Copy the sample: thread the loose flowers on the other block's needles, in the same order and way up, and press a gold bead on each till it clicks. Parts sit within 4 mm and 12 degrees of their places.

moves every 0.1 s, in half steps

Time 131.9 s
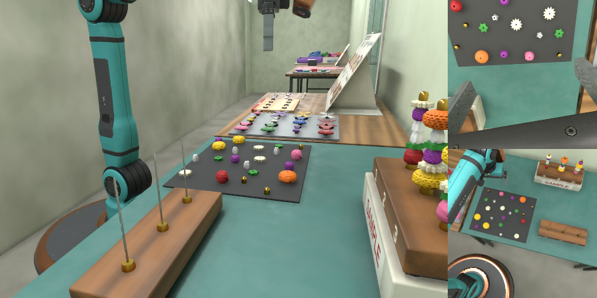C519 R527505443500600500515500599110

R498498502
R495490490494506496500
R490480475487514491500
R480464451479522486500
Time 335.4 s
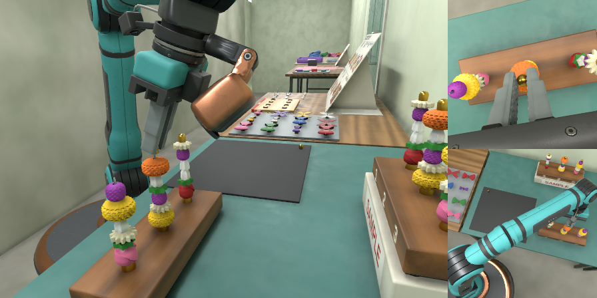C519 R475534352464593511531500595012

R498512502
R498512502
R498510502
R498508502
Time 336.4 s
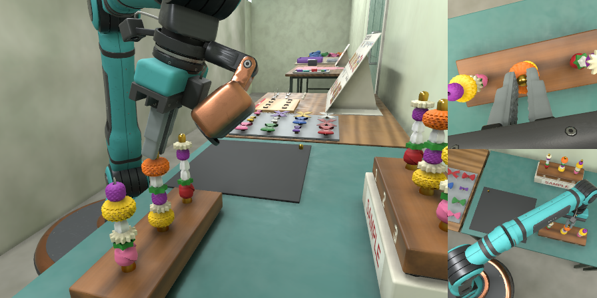C519 R475536353464593512531500595012

hold
R498494502500500500514
R498494502500500500512
hold
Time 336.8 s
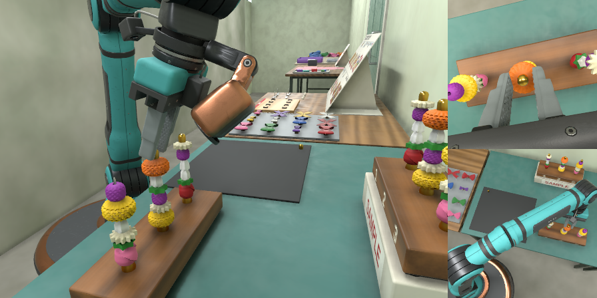C519 R475536353464593512531500595024

hold
R504486506
R517464509
R536456529
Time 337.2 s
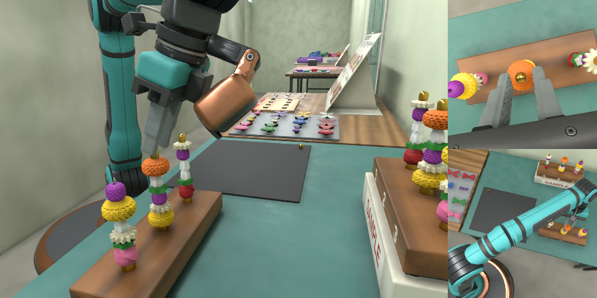C519 R476533353464593512531500595024

R559470562
R573496593
R581518614
R581530620
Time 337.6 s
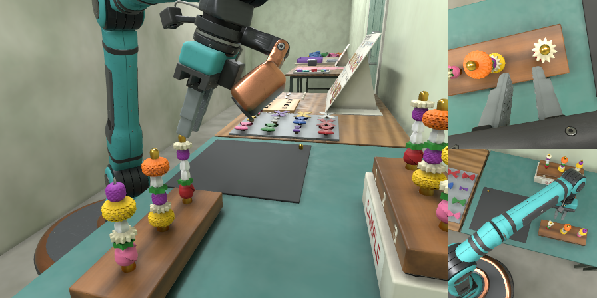C519 R487532367464593511530500595024

R581536622
R581536622
R581536620
R581536620
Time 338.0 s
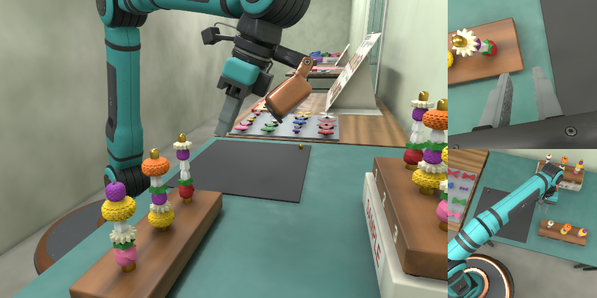C519 R500539386464593511530500595024

R581536622
R581536622
R581536622
R581536622
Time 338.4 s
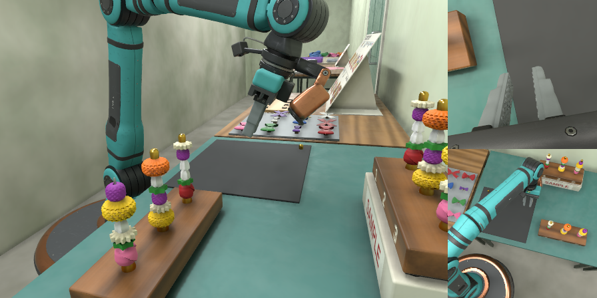C519 R514545405464593511530501595024

R581536622
R581536622
R581536622
R581538622
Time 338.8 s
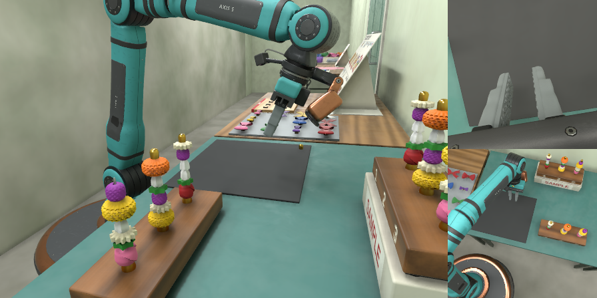C519 R527551424464593511530501595024

R583538622
R581538620
R581536620
R581534620
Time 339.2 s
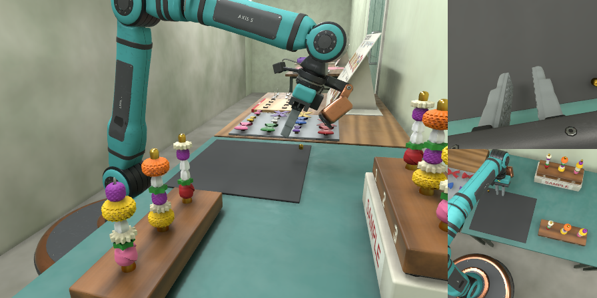C519 R540557443464592511530501595024

R579534618
R572532605
R559526586
R541518561
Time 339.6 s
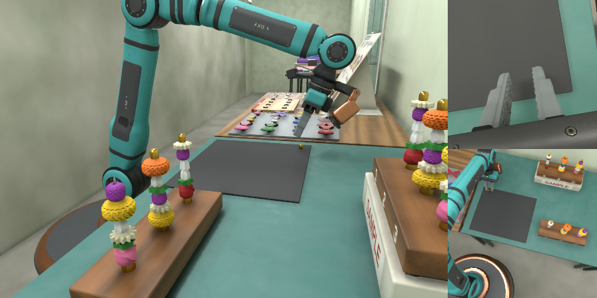C519 R551562459464593511530501595024

R525508536
hold
hold
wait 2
R498498502
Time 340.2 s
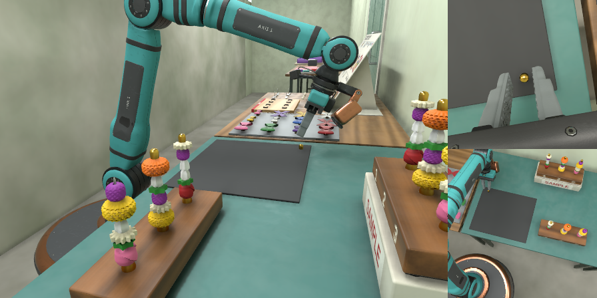C519 R553563462464593512531500595024

R498500502
R500512500
R502524498
R502534496
R500536498
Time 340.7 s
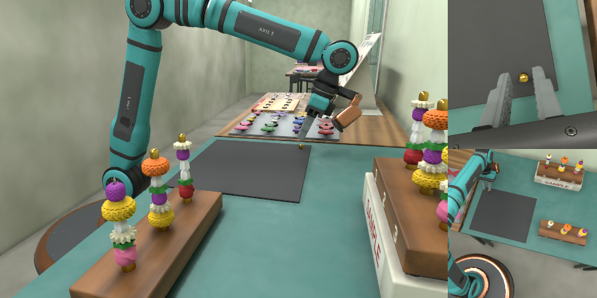C519 R553567462464593512531500595024

R498532500
R498526502500500500497
R498518502500500500496
R500510500
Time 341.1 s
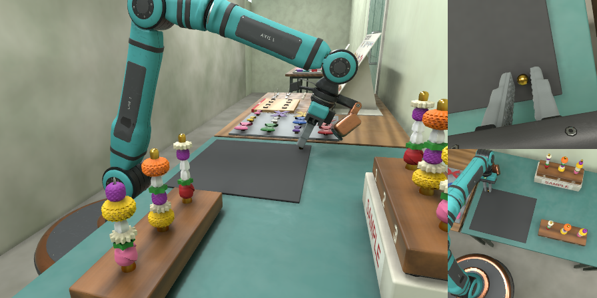C519 R553572462464593512531500595020

R500504500498500498497
hold
hold
R498498502500500500497
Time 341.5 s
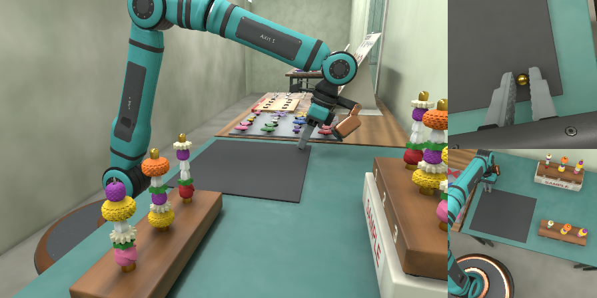C519 R554572462465593511531500595017

hold
R498498502500500500497
R498498500
R498498500500500500500
hold
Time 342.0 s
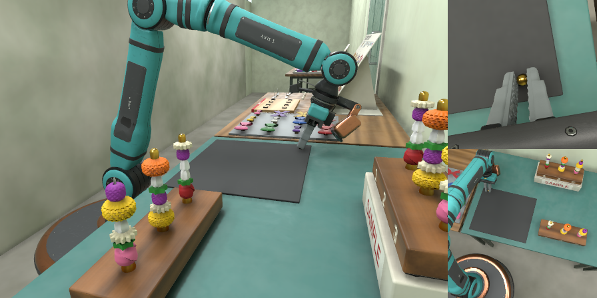C519 R553572462464593511531500595012

hold
R498470502500500500494
R496442498
R484414477
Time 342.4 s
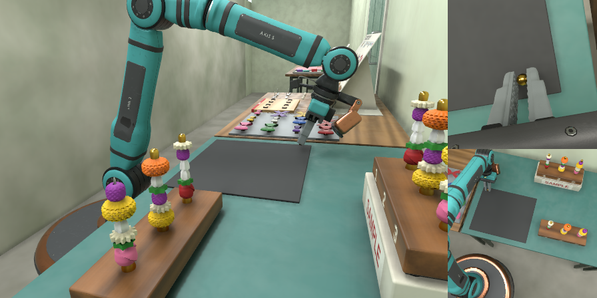C519 R553569462464593511531500595012

R466406452
R448420420
R432440399
R423456385
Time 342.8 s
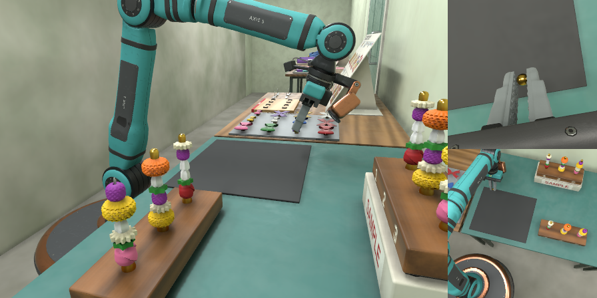C519 R545556449465593512531500595012

R421464380
R421466378
R421468378
R421468378
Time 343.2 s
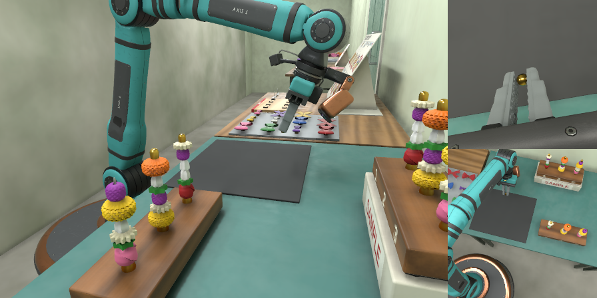C519 R533551430465593512531499595012

R419468378
R419468378
R419466378
R419466378
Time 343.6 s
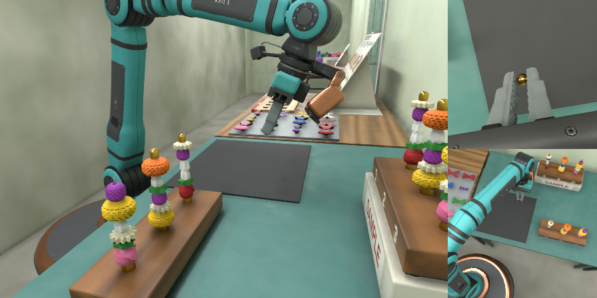C519 R521546410465593512531499595012

R421466378
R421468378
R421468378
R421468378
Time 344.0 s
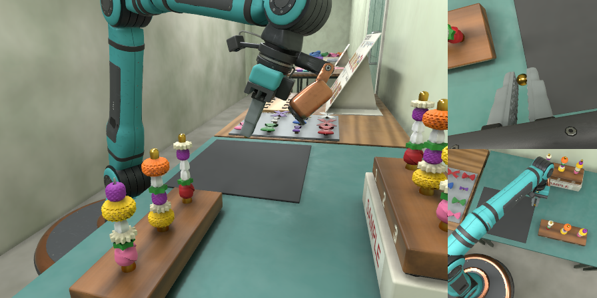C519 R508541390465593512531500595012

R419468378
R419468378
R419468378
R419468378
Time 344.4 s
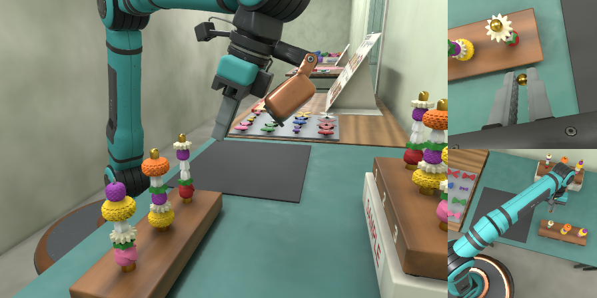C519 R496536370465593512531500595012

R421468378
R421470378
R421474378
R421480380
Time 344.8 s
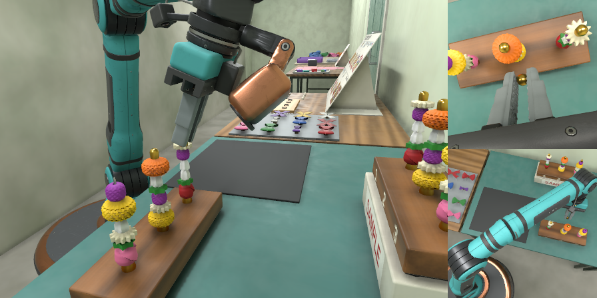C519 R484532351465593512531500595012

R423486385
R434492403
R448496426
R468496454
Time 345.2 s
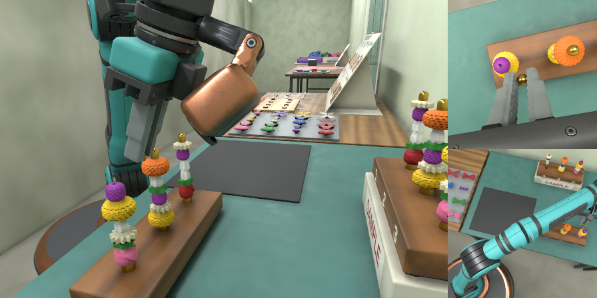C519 R474531335465593512531500595012

R482498477
hold
hold
R498496500
hold
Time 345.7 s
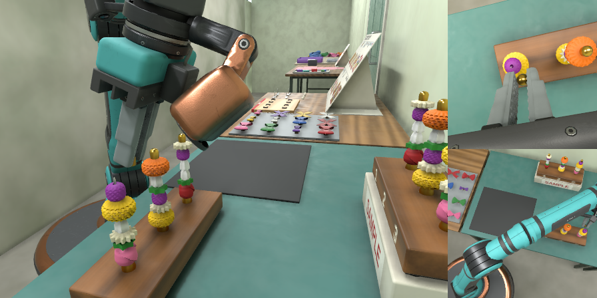C519 R472531333464593511531500595012

hold
hold
R488498499
R480500496
R471504494
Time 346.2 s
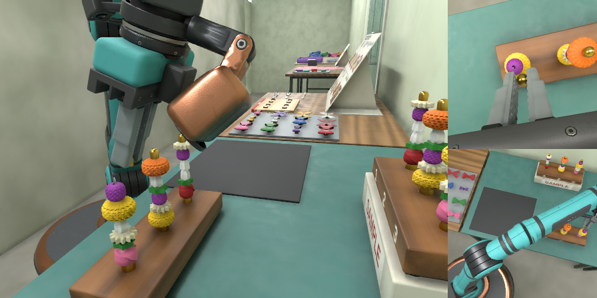C519 R471531332464593511531500595012

R473506494
R480508496
R488508499
R494510500
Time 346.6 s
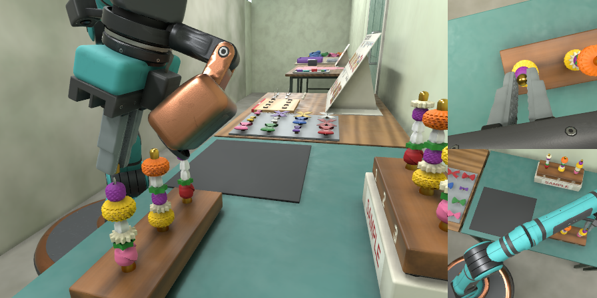C519 R468532331464593511531500595012

R498510502
R498510502
R498510502
R498512502
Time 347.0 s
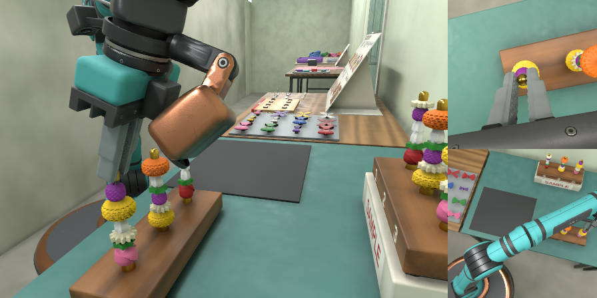C519 R468534331464593511531500595012

R498512502
R498510502
R498510502
hold
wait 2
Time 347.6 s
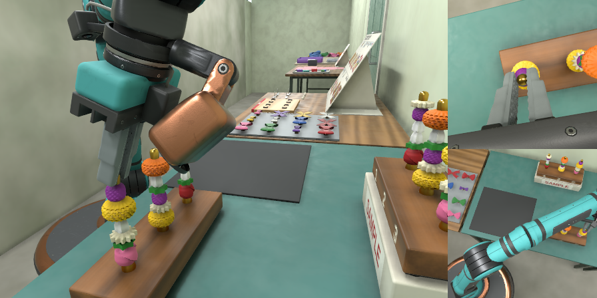C519 R468535331464593511531501595012

R498502502
R498496502
hold
hold
hold
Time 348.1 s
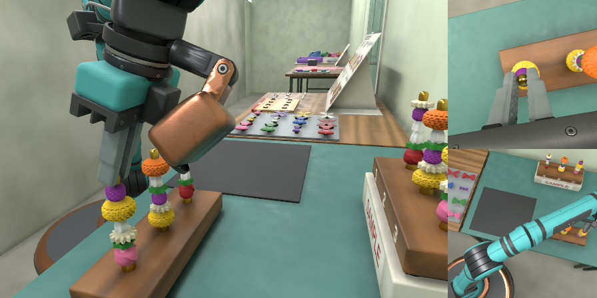C519 R468535331464593512531500595012

R498494502500500500515
R498494502500500500512
hold
hold
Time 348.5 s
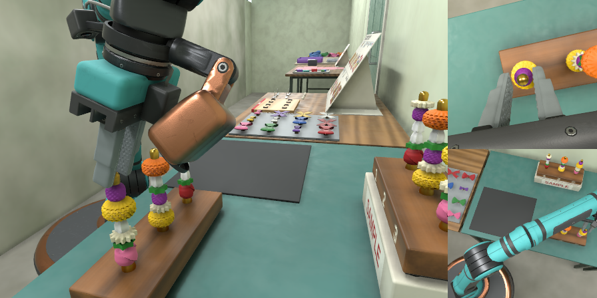C519 R468535331464593512531500595024

R498494502
R498476502
R500454502500500500540
R506424500500500500540
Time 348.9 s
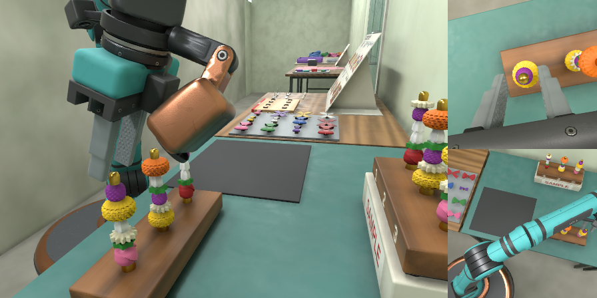C519 R468531331464593512531500595045

R514404499498500498536
R522400496497500492500
R524408494495500486500
R524428494495500480500
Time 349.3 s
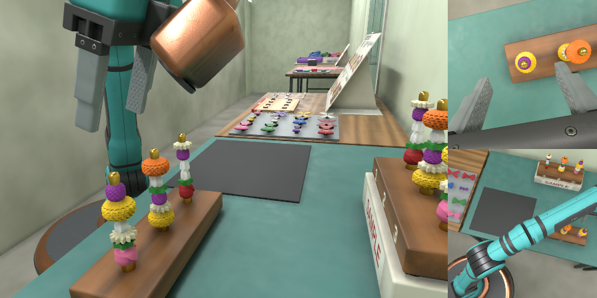C519 R471517330468594510531500595070

R520448495492500479500
R512468499495500482500
hold
hold
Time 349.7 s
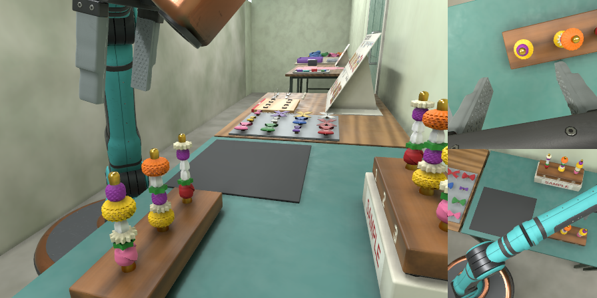C519 R473512330477597507531500595070

hold
hold
hold
hold
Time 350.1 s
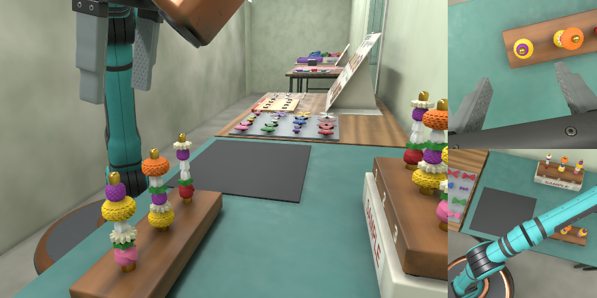C519 R473512329477597507531500595070

hold
hold
hold
hold
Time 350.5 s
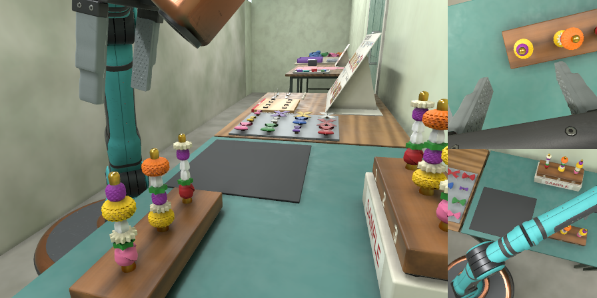C519 R473512329477597507531500595070

done
